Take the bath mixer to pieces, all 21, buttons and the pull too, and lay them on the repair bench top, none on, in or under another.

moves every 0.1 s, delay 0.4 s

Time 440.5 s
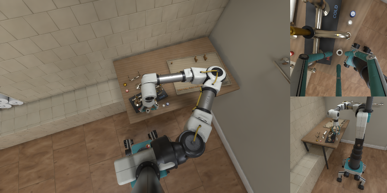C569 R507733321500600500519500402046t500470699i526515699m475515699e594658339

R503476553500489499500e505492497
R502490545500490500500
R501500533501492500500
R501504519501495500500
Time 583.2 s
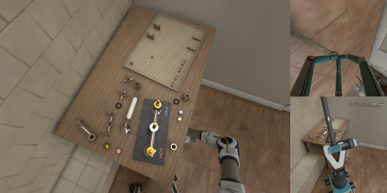C570 R615819273570571507570429507000t500490699i503501698m496502699e614695250

R508489504501499492500
R505490503501499492500
R501491501501499493500
R497492500501499493500
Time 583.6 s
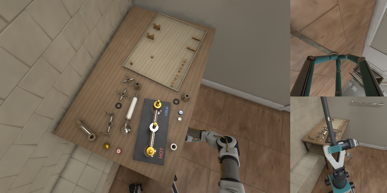C570 R622815275578562510562422507000t500489699i503500698m496501699e613695251

R493493499501500494500t501511496m505496498
R489494499501500495500e481506505
R487494498501500495500e479505507
R486495498501500496500e478504508
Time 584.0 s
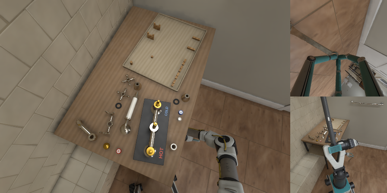C570 R624812276583555511555417507000t500489699i503500698m496501699e610696252

R486496497500500496500e479504507
R488496498500500497500e480504506
R489497498500500497500e482503505
R490497499e484503504
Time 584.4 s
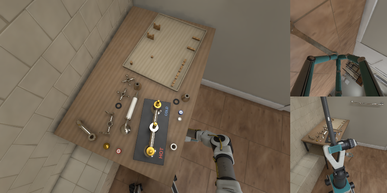C570 R621810276586550512549413507000t500489699i503500698m496501699e604697254

Re488503502
hold
hold
R499499499500500500500
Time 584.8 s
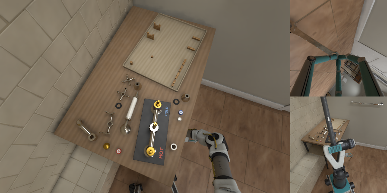C570 R617809276588547512546412506000t500490699i503501698m496502699e599698256

Rt501512496i492490495m505494497
hold
R500499499500500499500
R500498498501499498500e493502501
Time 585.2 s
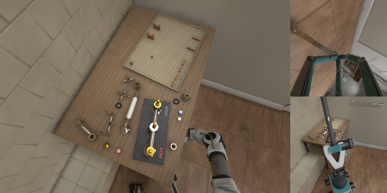C570 R616809276588546512545411506000t500490699i503501698m496502699e598698257

R500498498501497497500e489503502
R499497498501496495500
R500496498501495494500
R500495497501494492500
R500495496502493492500e481509499
